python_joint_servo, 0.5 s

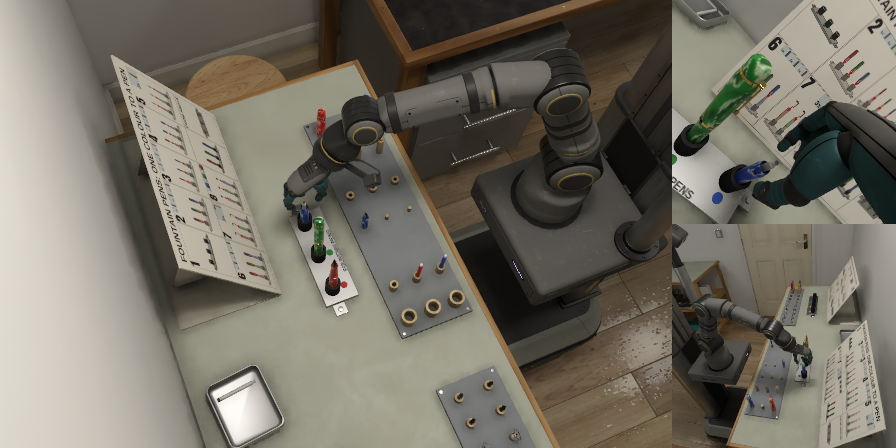R joints 20 15 6 90 11 39 -21, 563 -93 960, 0 -1 -100, 100 0 0, 25, tips 13 12 105, 13 62 105, 5 37 62. Torso joints 432. Base. Camera 776 476 2148, -19 -39 -90, -92 38 3
arm.servo_j([0.352, 0.267, 0.111, 1.570, 0.187, 0.682, -0.366])
arm.gripper.move(0.025)
arm.move_thumb(0.013, 0.012, 0.105)
arm.move_index(0.013, 0.062, 0.105)
arm.move_middle(0.005, 0.037, 0.062)
torso.move(0.432)
base.move(0.000, 0.000, 0.000)

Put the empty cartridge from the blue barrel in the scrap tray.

arm.servo_j([0.355, 0.273, 0.113, 1.591, 0.194, 0.657, -0.376])
arm.gripper.move(0.015)
arm.move_thumb(0.013, 0.020, 0.104)
arm.move_index(0.013, 0.058, 0.105)
arm.move_middle(0.005, 0.037, 0.063)
